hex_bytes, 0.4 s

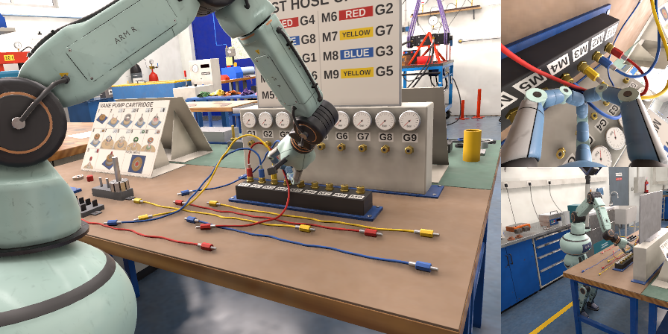R 71 282 1042, -22 59 78, -15 -81 57, 3, tips 0 -9 128, 9 1 133, -10 2 133. Base. Camera 1179, -2 25 97, 100 9 0

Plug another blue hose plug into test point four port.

7FF78E869800800800FFF800800800800800800800800800800800800
